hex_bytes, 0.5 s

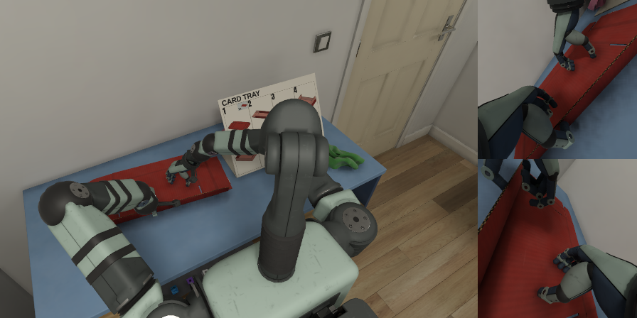R -219 897 770, 0 100 0, -96 0 27, 48, tips 13 9 105, 18 69 105, 3 70 105, -10 70 102. L -289 877 646, -3 100 8, 36 9 -93, 19, tips 14 -17 91, 14 -61 91, 5 -37 63, -8 -33 55. Base. Camera 911, 0 71 71, 100 0 0

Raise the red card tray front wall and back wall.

7FE7FC7FF80080080061E8088077F17F38027FF8008008008008008007F769D830800800800C2E7F4806807800800800800800800800800800800800800
